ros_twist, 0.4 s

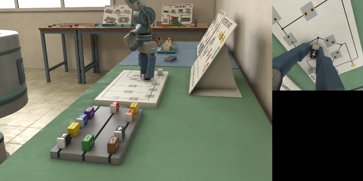R 654 -11 39, 0 1 -100, -22 98 1, 26. Base. Camera 221 -1076 356, 33 89 -32, 94 -35 -2

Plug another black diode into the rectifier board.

twist: {linear: {x: -0.001, y: 0.004, z: 0.060}, angular: {x: 0.00, y: 0.00, z: 0.00}}
gripper: {position: 0.026}
cmd_vel: {linear: {x: 0.000, y: 0.000}, angular: {z: 0.000}}
